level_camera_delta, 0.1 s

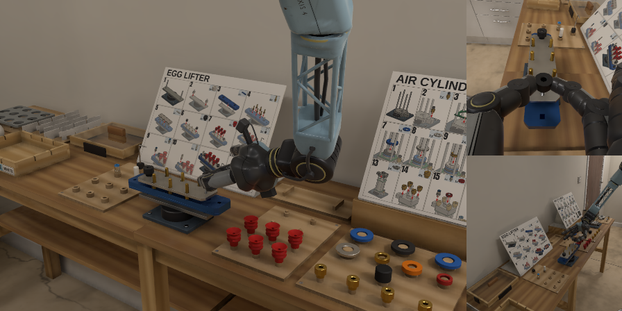R -48 467 1071, -72 40 57, 61 -2 79, 13, tips 0 -20 176, 30 103 174, 0 16 178, -30 95 176. Base. Camera 1381, 0 36 93, 100 1 0

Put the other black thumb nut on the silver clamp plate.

R496503503502500503488t500507498i500505497m500490497 B500500500
